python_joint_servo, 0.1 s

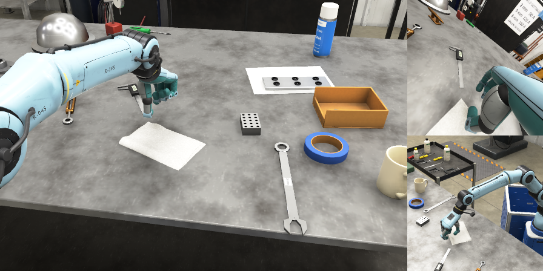R joints 57 35 -1 67 8 43 -14, 755 -697 948, 0 0 -100, 68 -73 -1, 25, tips 20 26 128, 20 86 129, 8 51 88, -12 48 78, -26 46 71. Camera -60 -275 1500, 66 -48 -58, -59 -81 0
arm.servo_j([0.988, 0.609, -0.018, 1.171, 0.144, 0.750, -0.236])
arm.gripper.move(0.025)
arm.move_thumb(0.020, 0.026, 0.128)
arm.move_index(0.020, 0.086, 0.129)
arm.move_middle(0.008, 0.051, 0.088)
arm.move_ring(-0.012, 0.048, 0.078)
arm.move_little(-0.026, 0.046, 0.071)

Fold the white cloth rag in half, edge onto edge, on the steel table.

arm.servo_j([0.987, 0.604, -0.015, 1.179, 0.145, 0.739, -0.238])
arm.move_middle(0.008, 0.052, 0.088)
arm.move_little(-0.025, 0.047, 0.070)
